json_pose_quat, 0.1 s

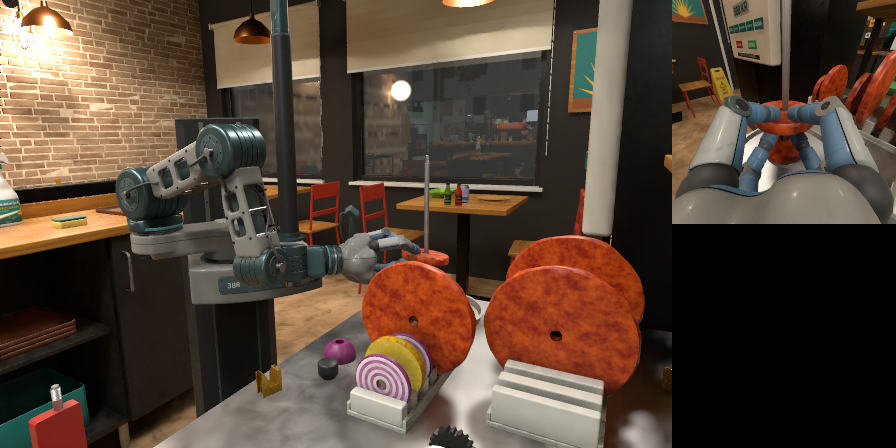R 300 342 136, 3 100 -5, 71 -5 -71, 20, tips 0 -19 154, 19 0 155, 0 20 156, -20 0 155. Base. Camera 1122 -96 382, -93 31 -19, 32 95 -3
{"arm": {"position": [0.300, 0.342, 0.136], "rotation": [0.633, -0.673, -0.268, -0.273], "gripper": 0.020, "thumb": [0.000, -0.019, 0.154], "index": [0.019, 0.000, 0.155], "middle": [0.000, 0.020, 0.156], "ring": [-0.020, 0.000, 0.155]}, "base": [0.000, 0.000, 0.000]}

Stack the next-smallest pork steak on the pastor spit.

{"arm": {"position": [0.300, 0.343, 0.113], "rotation": [0.631, -0.675, -0.269, -0.272], "gripper": 0.005, "thumb": [0.000, 0.002, 0.143], "index": [-0.016, 0.002, 0.130], "middle": [-0.002, -0.020, 0.123], "ring": [0.019, 0.002, 0.123]}}
